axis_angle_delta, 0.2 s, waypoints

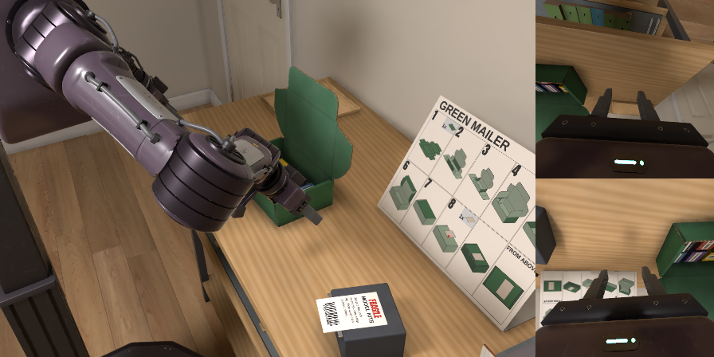R 436 -252 141, 56 1 -83, -4 100 -1, 60. L 364 284 140, 56 -2 -83, 4 100 1, 44. Base. Camera -25 -983 860, 37 72 -59, 86 -50 -6

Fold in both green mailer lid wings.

right position: 2.6 0.9 0.8; rotation: -0.22 0.32 0.92 16.8; gripper: 4.4
left position: 3.6 -1.7 1.0; rotation: 0.22 0.32 -0.92 17.0
base: 0.0 -0.1 0.1
